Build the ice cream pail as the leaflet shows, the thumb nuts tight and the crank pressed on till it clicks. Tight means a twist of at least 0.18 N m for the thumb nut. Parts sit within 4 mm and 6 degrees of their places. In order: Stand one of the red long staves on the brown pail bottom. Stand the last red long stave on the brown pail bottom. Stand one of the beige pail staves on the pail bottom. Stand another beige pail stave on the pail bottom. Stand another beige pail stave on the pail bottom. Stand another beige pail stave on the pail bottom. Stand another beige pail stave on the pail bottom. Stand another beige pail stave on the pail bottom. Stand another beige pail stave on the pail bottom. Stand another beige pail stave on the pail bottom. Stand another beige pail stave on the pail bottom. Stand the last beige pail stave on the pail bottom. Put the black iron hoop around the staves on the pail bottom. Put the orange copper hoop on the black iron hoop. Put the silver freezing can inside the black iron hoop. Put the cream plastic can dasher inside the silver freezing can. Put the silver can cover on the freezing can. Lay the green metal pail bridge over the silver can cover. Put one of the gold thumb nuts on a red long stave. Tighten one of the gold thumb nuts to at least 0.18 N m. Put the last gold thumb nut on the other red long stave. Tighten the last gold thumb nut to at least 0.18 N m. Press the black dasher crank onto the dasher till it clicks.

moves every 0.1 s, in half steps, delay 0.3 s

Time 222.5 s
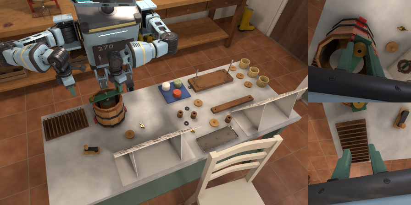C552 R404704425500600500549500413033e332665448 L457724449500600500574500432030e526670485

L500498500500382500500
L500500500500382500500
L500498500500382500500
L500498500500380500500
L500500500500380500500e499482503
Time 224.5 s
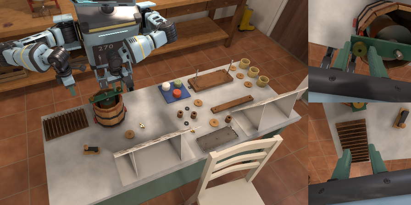C552 R404704425500600500549500413033e332665448 L457723449500600500415500448034e522654487

L498500501500570500500
L500500500500612500500e505516496
L500500500500620500500
L500500500500620500500
L500500500500620500500
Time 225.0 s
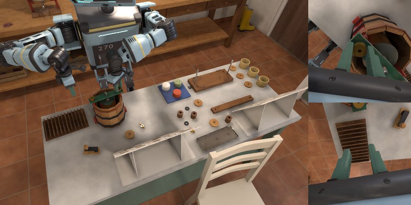C552 R404704425500600500549500413033e332665448 L457724449500600500441500419025e522653488

L500500500500620500500
L500500500500622500500
L500500500500622500500
L502500499500620500500e504514498
L502500499500620500500
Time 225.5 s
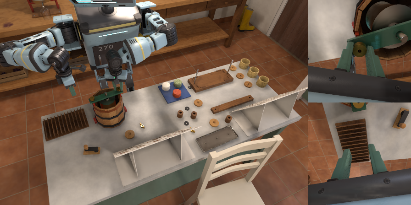C552 R404704425500600500549500413033e332665448 L457724449501600500401501517025e523658486

L500500500500620500500
L498500501500620500500
L498500501500620500500
L498500501500618500500e502508499
L498500501500616500500
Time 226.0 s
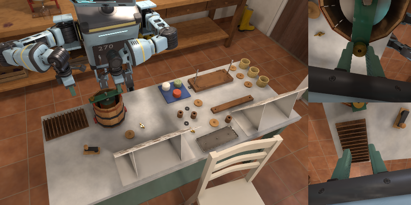C552 R404704425500600500549500413033e332665448 L457724449500600500473500596025e525663486

L500502500500616500500
L503502501500614500500
L500502500500614500500
L500502500500614500500
L500502500500616500500
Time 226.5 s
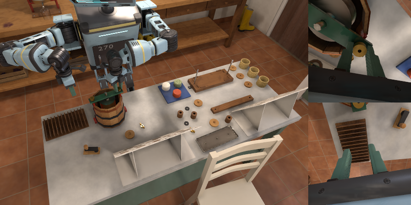C552 R404704425500600500549500413033e332665448 L457724449500600499573500568025e525666485

L500502500500616500500e500504500
L500502500500614500500
L501502502500614500500
L501502502500590500500
L501502502500544500500
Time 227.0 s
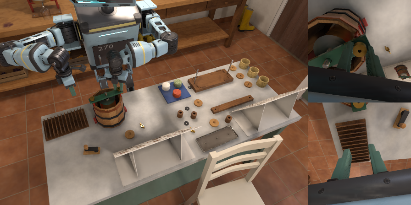C552 R404704425500600500549500413033e332665448 L457724449499600500595500469025e526669485

hold
hold
L500502500500452500514
L500502500502404499508
L500502500502386499500
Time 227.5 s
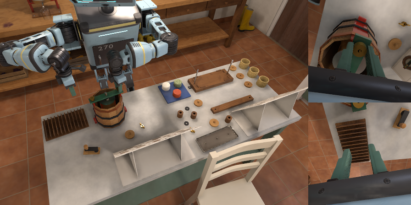C552 R404704425500600500549500413033e332665448 L457724449499600500559500419025e526670485

L500500500500386500500e501484502
L500500500498386501500
L499498498500384500500
L500498500500384500500
L500498500500386500500
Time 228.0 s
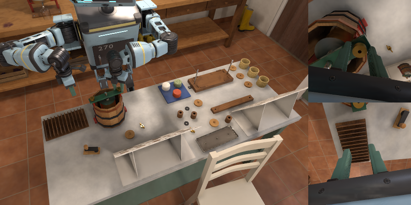C552 R404704425500600500549500413033e332665448 L457724449500600500599500483033e525669485

L502500499500386500500
L499500498500386500500
L500500500500386500500e496482502
L500500500500386500500
L500498500500384500500
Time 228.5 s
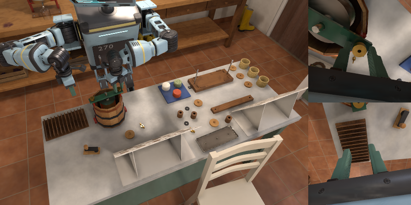C552 R404704425500600500549500413033e332665448 L457724449500600500570500571033e525666485

L498500501500382500500
L501500502500380500500
L501500502500380500500
L500498500500380500500
L500500500500380500500e495476504
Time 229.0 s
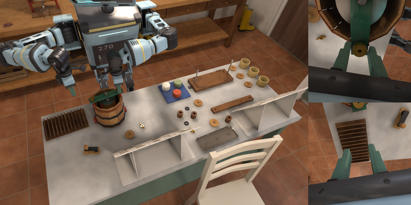C552 R404704425500600500549500413033e332665448 L457724449500600500461500592033e524662486

L500500500499380498500
L500500500499380498500
L500500500500380500500
L502500499500380500500
L500500500500380500500
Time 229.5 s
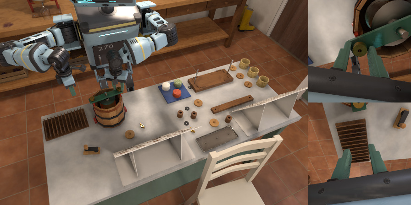C552 R404704425500600500549500413033e332665448 L457724449501600500400501505033e523657487

L500500500500378500500
L500500500500424500467
L500500500500520500500e500500500
L500500500500592500500
L500500500500618500500
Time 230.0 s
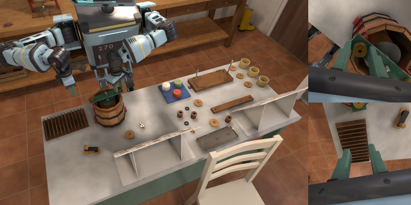C552 R404704425500600500549500413033e332665448 L457724449500600501453501412033e522652488

L500500500500620500500
L500500500500620500500
L498500501500620500500e505516498
L498500501500620500500
L501500502500622500500
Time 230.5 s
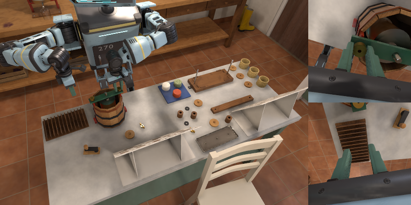C552 R404704425500600500549500413033e332665448 L457724449500600500408501460024e523656487

L502500499501622502500
L502500499502620499500
L500500500500620500500e501514497
L500500500500620500500
L500502500500620500500
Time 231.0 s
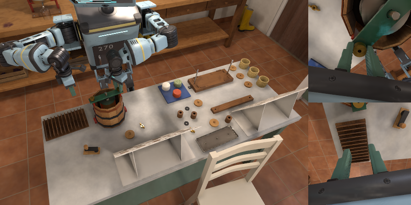C552 R404704425500600500549500413033e332665448 L457724449500600500425500566024e525661486

L500502500500620500500
L498502501500620500500
L498502501500620500500e499506498
L500502500500618500500
L500502500500616500500
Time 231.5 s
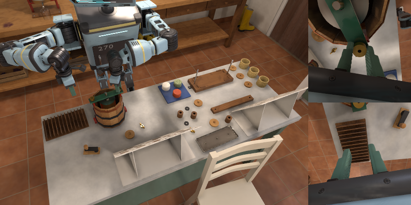C552 R404704425500600500549500413033e332665448 L457724449500600499526501597024e525665486

L500502500500614500500
L500502500500614500500
L500502500500614500500
L500502500500614500500
L500504500500614500500
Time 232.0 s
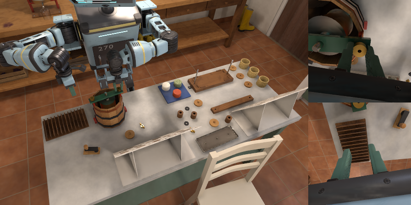C552 R404704425500600500549500413033e332665448 L457724449500600499598501522024e526668485

L498504501500608500500e497502499
L498504501500568500500
L498504501500524500500
hold
L500504500
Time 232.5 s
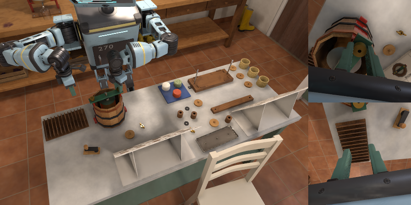C552 R404704425500600500549500413033e332665448 L457724449499600500568501426024e526670485

L500500500500500500500
hold
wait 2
L500500500500452500514
L501500502500404500509
L501500502500386500500
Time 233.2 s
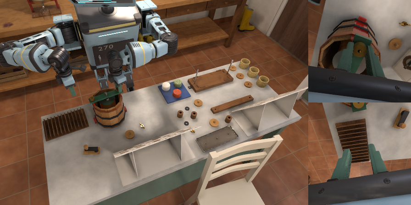C552 R404704425500600500549500413033e332665448 L457724449499600500559500419024e526670485

L500500500500386500500
L500500500500386500500
L500500500500386500500e498486501
L500500500500386500500
L502500499500384500500
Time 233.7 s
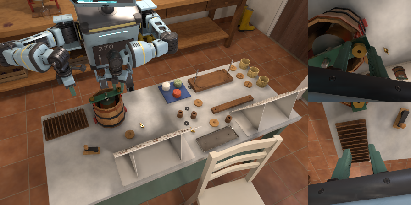C552 R404704425500600500549500413033e332665448 L457724449500600500600500494033e526669485

L502500499501384502500
L500502500501386502500
L500502500500386500500e496484502
L500500500500386500500
L500498500500384500500
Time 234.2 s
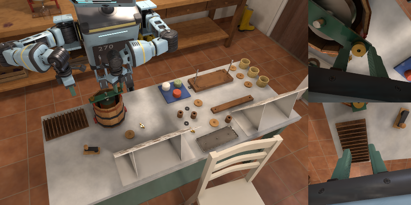C552 R404704425500600500549500413033e332665448 L457724449500600500553500585033e526666485

L501500502500382500500
L501500502500380500500
L500498500500380500500e495478502
L500498500500380500500
L500500500500380500500
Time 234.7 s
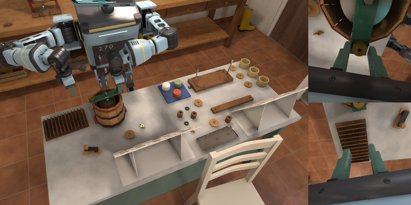C552 R404704425500600500549500413033e332665448 L457724449500600500450500587033e525663486

L498500501500380500500
L500502500500380500500
L500502500500380500500
L500500500500380500500e491476504
L500500500500380500500
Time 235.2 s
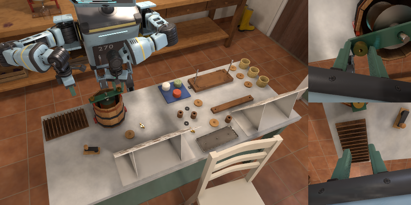C552 R404704425500600500549500413033e332665448 L457724449500600500400500493033e524658487

L500498500500380500500
L500502500500424500467
L501500497500518500500
L499500498500592500500
L500500500500618500500
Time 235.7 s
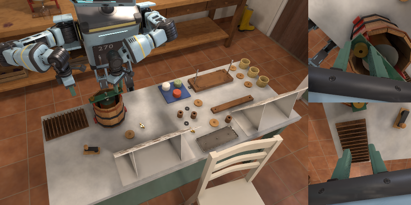C552 R404704425500600500549500413033e332665448 L457724449500600500460500409033e522652488

L500500500500622500500e505518496
L501500502500620500500
L503502501500620500500
L503502501500620500500
L504502500500620500500
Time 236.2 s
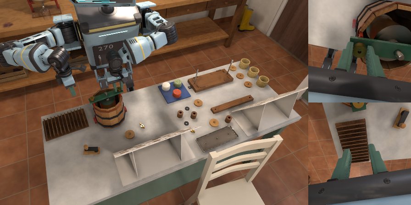C552 R404704425500600500549500413033e332665448 L457724449500600500404500471025e523656487

L503502501500622500500
L503502501500622500500e501512497
L503502501500620500500
L503502501499620498500
L503502501499620498500
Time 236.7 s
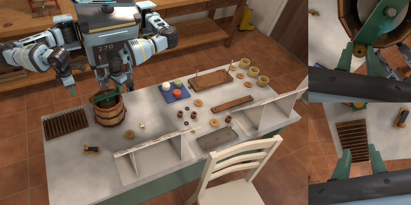C552 R404704425500600500549500413033e332665448 L457724449500600500432500574025e525662486

L503502501500618500500
L503502501500616500500
L500502500499616498500
L500502500499618498500
L500502500500620500500e500504500
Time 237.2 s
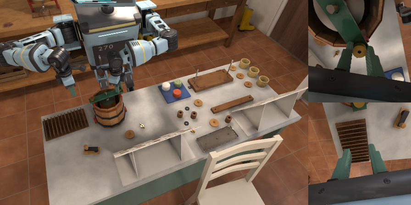C552 R404704425500600500549500413033e332665448 L457724449499600499536501593025e525665486

L502502499500618500500
L500502500500616500500
L500502500500614500500
L500502500500614500500
L500502500500614500500
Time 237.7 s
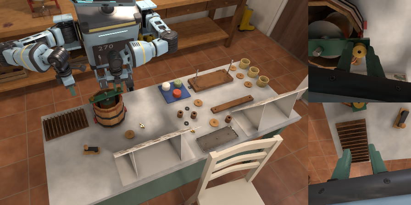C552 R404704425500600500549500413033e332665448 L457725449499600500599501511025e526668485

L500502500500608500500
L500502500500568500500
L498502501500524500500
hold
L498502501500500500500
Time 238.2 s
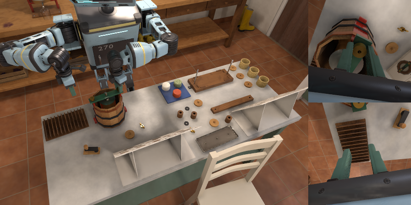C552 R404704425500600500549500413033e332665448 L457725449499600500568500426025e526671485

L500502500500492500514
L500500500500452500508
L497498499500410500500e498488501
L499498498500388500500
L500500500500380500500
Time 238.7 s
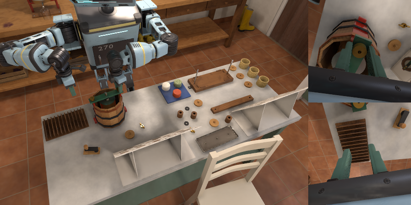C552 R404704425500600500549500413033e332665448 L457725449500600500564500423035e526671485

L500500500500380500500
L500498500500384500500
L500500500500386500500e501486502
L500500500500386500500
L498500501500386500500
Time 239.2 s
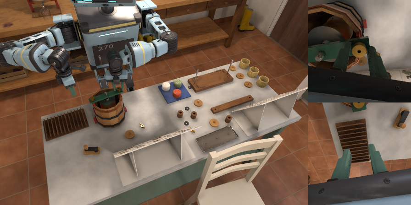C552 R404704425500600500549500413033e332665448 L457724449500600500598500517033e525669485

L498498501498386501500
L500500500498384501500
L502500499500382500500e499482503
L500500500500380500500
L498498501500380500500
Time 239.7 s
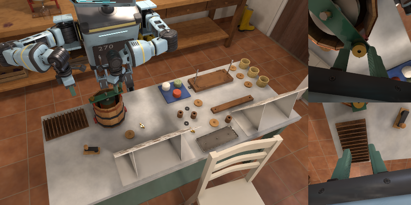C552 R404704425500600500549500413033e332665448 L457724449500600499533501595033e525666485

L500500500500380500500
L500498500500380500500
L500498500500380500500
L502500499500380500500e498478505
L502500499500380500500
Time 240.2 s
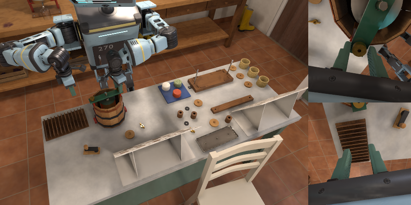C552 R404704425500600500549500413033e332665448 L457724449501600500429500571033e524662486

L500498500498380501500
L500500500500380500500
L500500500500380500500
L500500500500378500500e491476504
L501500502500380500467
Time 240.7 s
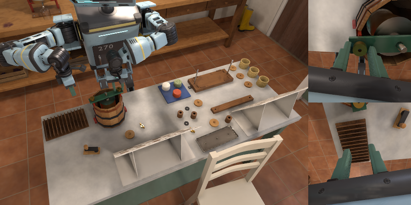C552 R404704425500600500549500413033e332665448 L457724449500600500405500467033e523657487

L500500500500442500500
L500500500500538500500
L498500501500600500500
L500500500500620500500
L500500500500622500500
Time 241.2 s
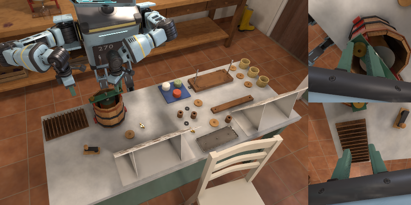C552 R404704425500600500549500413033e332665448 L457724449500600500457500410024e522652488

L500500500500620500500e505516498
L500500500500620500500
L500500500500620500500
L500500500500620500500
L500500500500620500500
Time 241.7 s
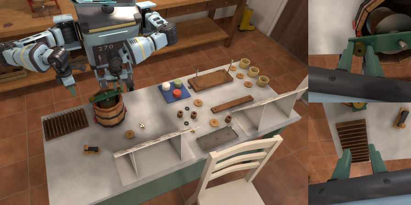C552 R404704425500600500549500413033e332665448 L457724449500600500400500497024e523657487

L500500500500620500500
L500500500500620500500e502508499
L500500500500622500500
L500500500500622500500
L500500500500618500500
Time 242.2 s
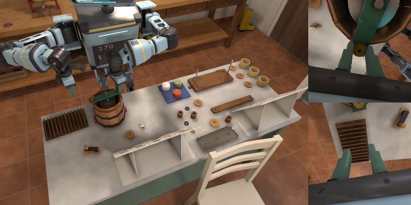C552 R404704425500600500549500413033e332665448 L457724449500600500454500589024e525663486

L500500500500616500500
L500500500500616500500
L500500500500618500500
L500500500500620500500
L500500500500618500500
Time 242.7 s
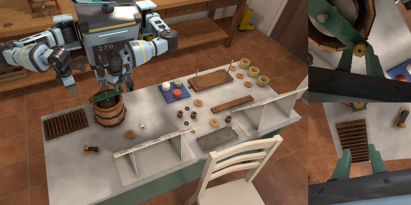C552 R404704425500600500549500413033e332665448 L457724449500600500559500581024e525666485

L500500500500614500500e500502500
L500500500500614500500
L500500500500614500500
L500500500500616500500
L498500501500602500500
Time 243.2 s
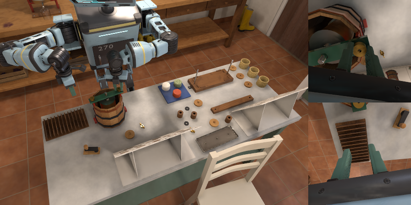C552 R404704425500600500549500413033e332665448 L457724449499600500599500486024e526669485

L500500500500500500500
hold
hold
hold
hold
